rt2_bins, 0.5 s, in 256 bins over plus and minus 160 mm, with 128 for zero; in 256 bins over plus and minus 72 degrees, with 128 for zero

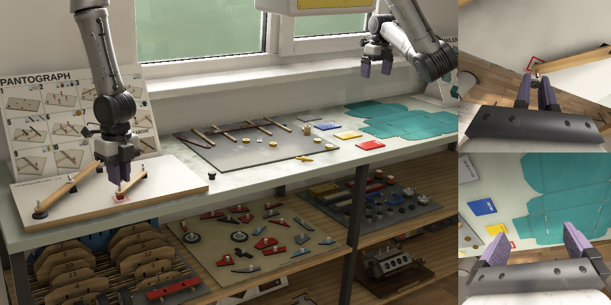R 165 -447 189, 0 0 -100, 0 -100 0, 94. L -53 606 82, 0 1 -100, 27 -96 -1, 17. Base. Camera -1130 929 600, 80 -47 -38, -50 -87 2

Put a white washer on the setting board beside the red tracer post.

0 128 128 128 128 128 128 0 130 130 123 128 128 128 254 128 128 128
